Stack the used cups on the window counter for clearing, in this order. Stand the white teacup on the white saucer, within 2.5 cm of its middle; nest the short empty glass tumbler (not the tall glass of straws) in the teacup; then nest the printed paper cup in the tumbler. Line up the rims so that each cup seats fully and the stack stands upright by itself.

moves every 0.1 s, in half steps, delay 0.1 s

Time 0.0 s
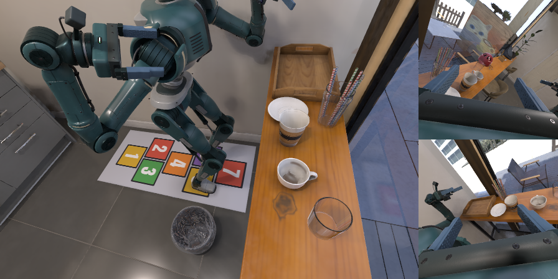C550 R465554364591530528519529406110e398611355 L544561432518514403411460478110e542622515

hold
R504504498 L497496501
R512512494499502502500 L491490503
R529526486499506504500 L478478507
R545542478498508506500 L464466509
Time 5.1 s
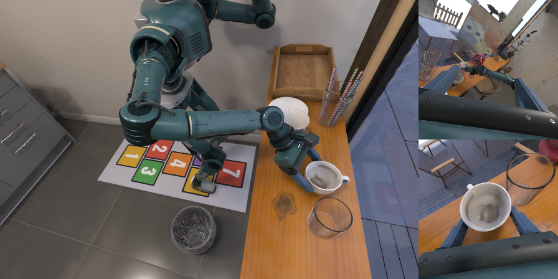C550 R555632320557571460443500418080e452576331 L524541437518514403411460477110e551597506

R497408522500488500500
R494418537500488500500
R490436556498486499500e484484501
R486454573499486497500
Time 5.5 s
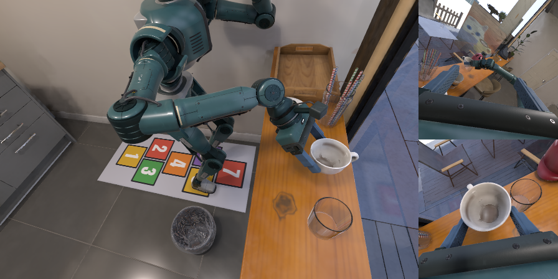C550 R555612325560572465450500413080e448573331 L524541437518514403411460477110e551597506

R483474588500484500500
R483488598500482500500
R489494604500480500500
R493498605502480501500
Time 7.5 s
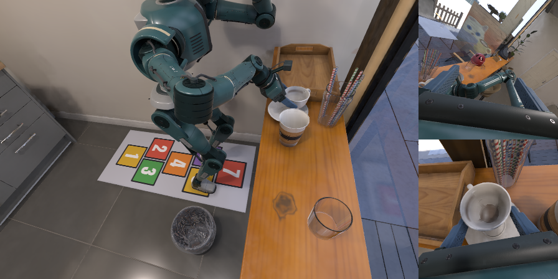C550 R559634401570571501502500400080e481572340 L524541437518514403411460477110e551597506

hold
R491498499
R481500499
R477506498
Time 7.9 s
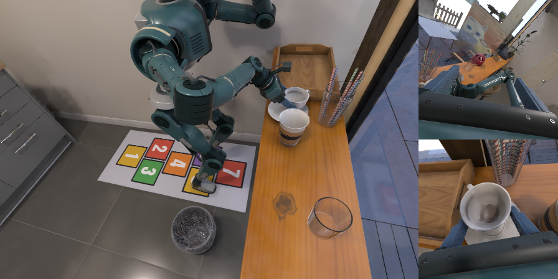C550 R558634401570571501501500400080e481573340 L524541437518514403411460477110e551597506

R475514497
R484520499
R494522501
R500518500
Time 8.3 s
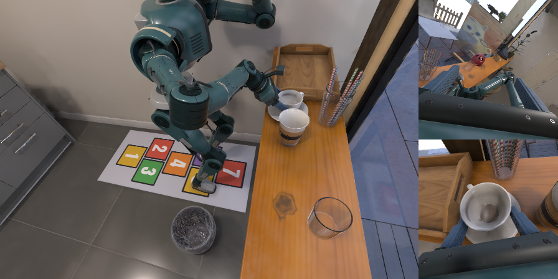C550 R554637400570571501502500400080e479575338 L524541437518514403411460477110e551597506

R500514500
hold
hold
hold
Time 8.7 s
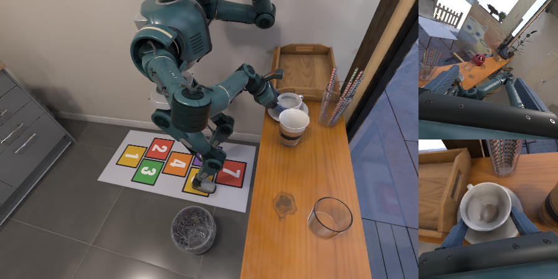C550 R554640400571571501501500400080e479577338 L524541437518514403411460477110e551597506

R500500500500500500500
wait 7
R500500500500500500516
hold
hold
hold
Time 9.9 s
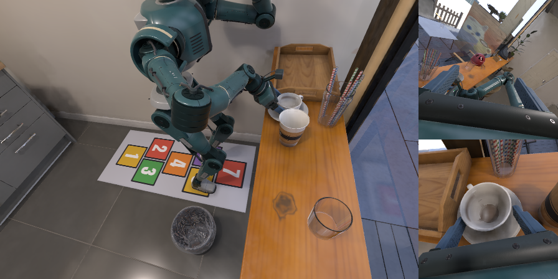C550 R554640400571571501501500400096e479577338 L524541437518514403411460477110e551597506

R500498500500500500505
R498490499
R497476501
R494452501
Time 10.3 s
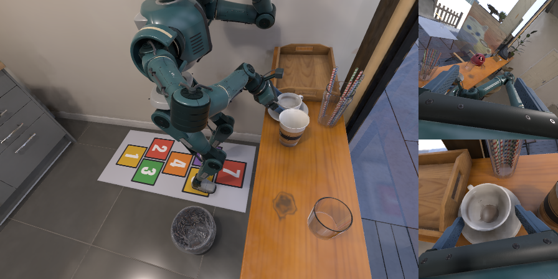C550 R553638400570571501501500400101e479577338 L524541437518514403411460477110e551597506

R492430497500500500509
R492412490500504500500e477452498
R492406480500510500500
R493416461500514500500
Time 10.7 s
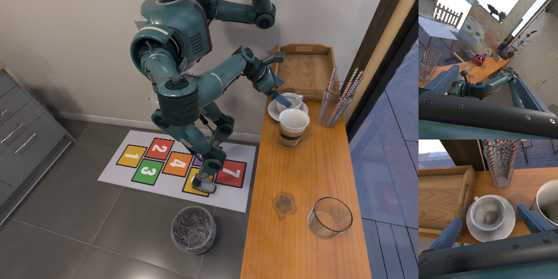C550 R552621399571571499499500400110e474570337 L524541437518514403411460477110e551597506

R493438439500516500500
R497464417500516500500
R501484401500518500500e437514483
R500498391498522499500e439514487
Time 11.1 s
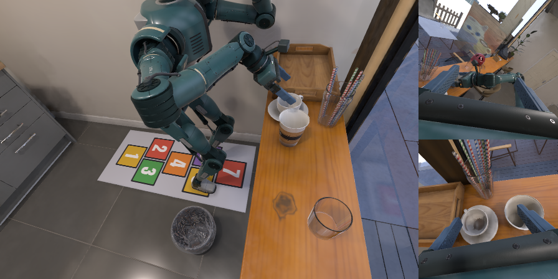C550 R551610384570571491487500401110e463566334 L524541437518514403411460478110e551597506

R502506389498524499500
R500508388498524499500
R500510388498524499500
R500510388499526497500
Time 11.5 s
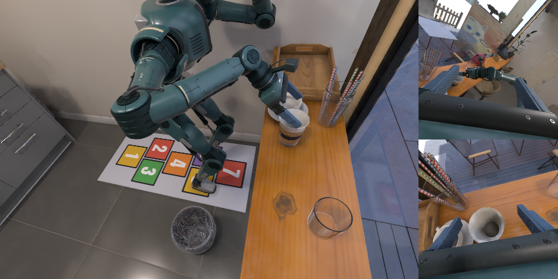C550 R551611359568570478470499405110e451571332 L524541437518514403411460477110e551597506

R500510391499526497500
R500510391498524499500
R500508388500524500500e486502500
R499508390500522500500e488500499
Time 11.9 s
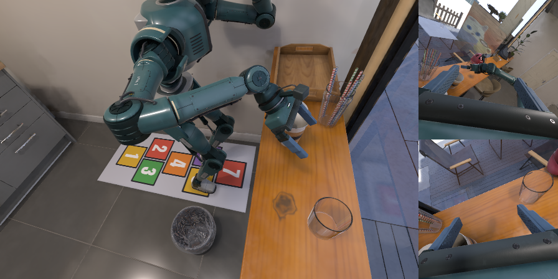C550 R551613335563569466453500412110e445575331 L524541437518514403411460477110e551597506

R499508390498522499500e496502499
R498512391498520499500e500502500
R499514397498518499500
R500518410498514499500
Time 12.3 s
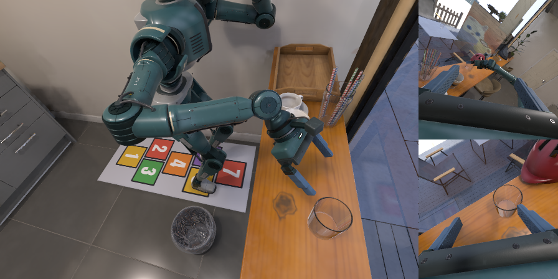C550 R551616310557569456439500421110e445575331 L524541437518514403411460477110e551597506

R501522428498510499500
R501522460500506500500
R501522484
R501512496
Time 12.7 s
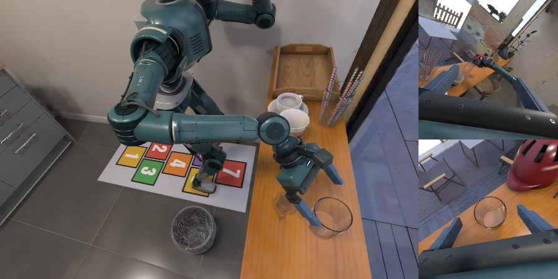C550 R551620297554569452434500425110e447575331 L524541437518514403411460477110e551597506

hold
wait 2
R504506498
R508516491
R516532484
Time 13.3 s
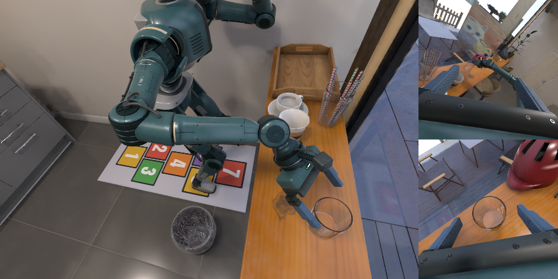C550 R552622296555569452434500425110e448576331 L524541437518514403411460477110e551597506

R524546480
R526552479
R524550480
R516536484e527502504
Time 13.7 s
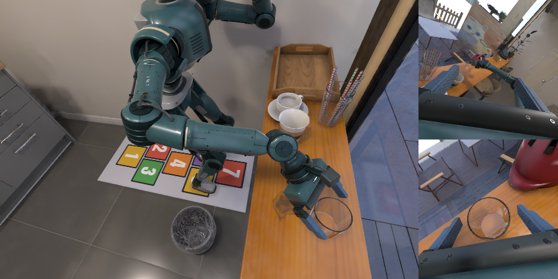C550 R556631292554569452434499425110e454577331 L524541437518514403411460477110e551597506

R510520490499502497460e518498503
R505508496499500497460
R503504499500500500460
hold
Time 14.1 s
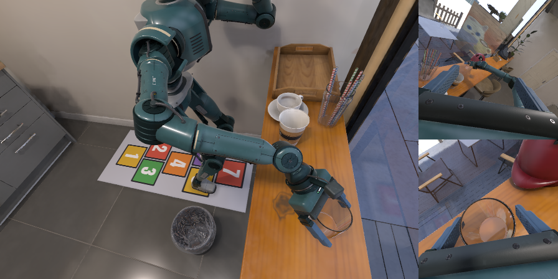C550 R559636290555568452434500425098e458577332 L524541437518514403411460477110e551597506

hold
R500500500
hold
hold
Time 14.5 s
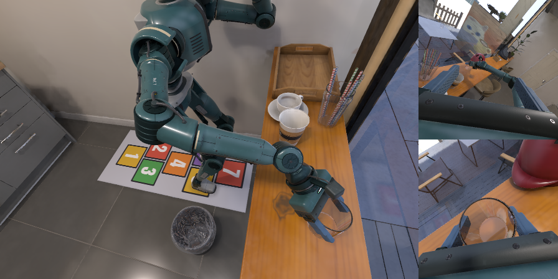C550 R559637290555568452434500425078e459577332 L524541437518514403411460477110e551597506

hold
R500490500
R500476500
R500450500500498500500
R499430502
R501412506500494500500
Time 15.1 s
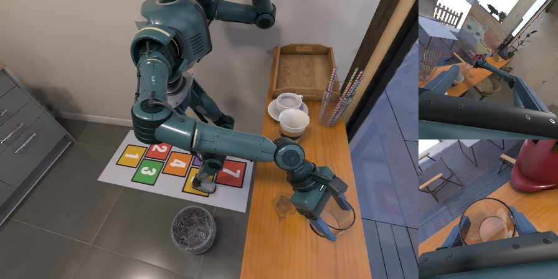C550 R559632290555569452434500425078e458576332 L524541437518514403411460477110e551597506

R500402510500492500500
R501408523500492500500
R501422540498490499500
R504438561498490499500e487482501
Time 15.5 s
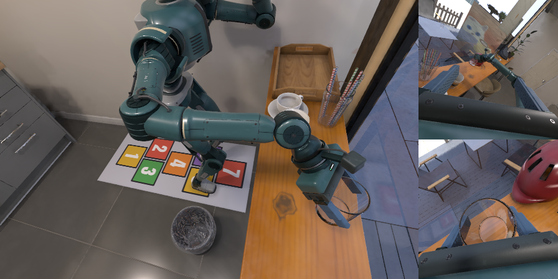C550 R559612293557569455438500422078e454572332 L524541437518514403411460477110e551597506

R505456581500488500500e487486501
R504476596500486500500e490492500
R504490603500486500500
R505496606501486498500
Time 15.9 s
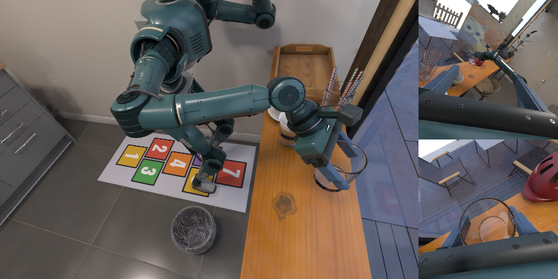C550 R560602309561568460446499416078e451570332 L524541437518514403411460477110e551597506

R506500607502484501500
R505502608502484501500
R503500607500484500500
R505498608500484500500e519484504
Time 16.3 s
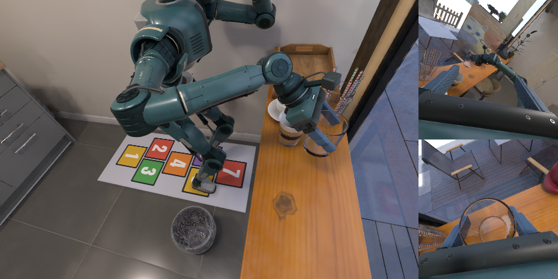C550 R561602333565568467455500411078e452569332 L524541437518514403411460477110e551597506

R505498606500484500500e527480507
R503500607500484500500e533480508
R503500607502484501500
R505498606502486501500
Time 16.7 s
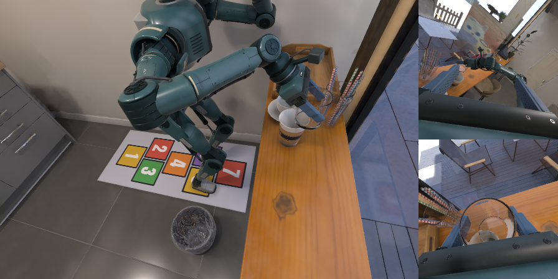C550 R561602357569568475467500406078e458566333 L524541437518514403411460477110e551597506

R505498606500486500500
R503502607500486500500e556476522
R502506606500488500500e559474527
R500520598500490500500e559484527
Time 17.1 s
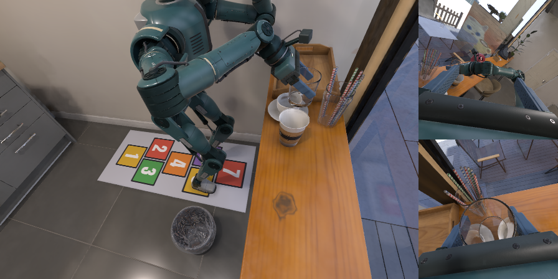C550 R562602380571569483477500403078e470561337 L524541437518514403411460477110e551597506

R502536582500492500500e558494528
R502550557500492500500
R502556533
R499544512
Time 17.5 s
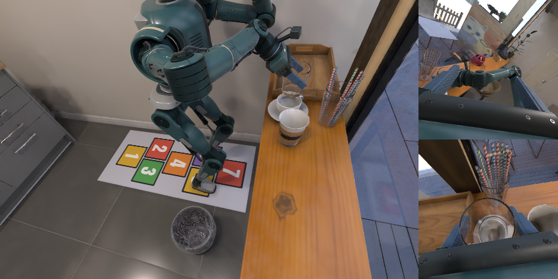C550 R563609398572568487483499401078e482560343 L524541437518514403411460477110e551597506

R498528503502498501500
R499512502
hold
hold
